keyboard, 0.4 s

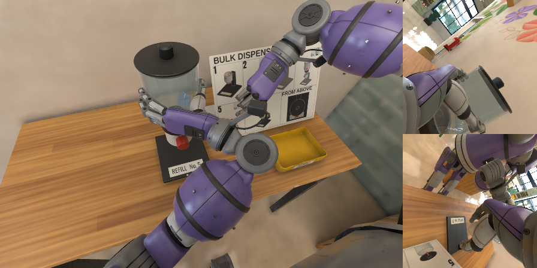R 117 355 351, -40 89 21, -46 0 -89, 33, tips 15 14 124, 15 80 125, 6 44 74, -10 40 66. L -61 261 309, -30 0 96, 96 1 30, 96, tips 16 15 121, 22 -113 120, 5 -114 121, -12 -113 117. Base. Head -22 55. Camera 1374, 0 82 58, 100 0 0

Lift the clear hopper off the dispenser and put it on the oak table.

L> r4 q1
